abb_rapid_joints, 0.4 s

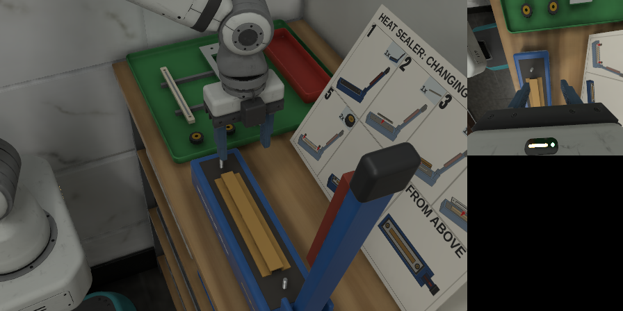R joints 20 6 115 0 59 76, 452 -139 124, 1 0 -100, 100 -10 1, 63. Torso joints 380. Base. Camera 157 -687 717, 32 63 -70, 89 -46 -1
MoveAbsJ [19.7,5.8,115.0,0.4,59.0,75.7], vmax, fine, tool0;
g_MoveTo 63.3;
Set_torso [380.0];
Set_base [0.0,0.0,0.0];

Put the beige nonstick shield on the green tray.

MoveAbsJ [31.9,6.7,114.5,-0.2,58.6,64.2], vmax, fine, tool0;
Set_base [0.1,0.0,0.0];
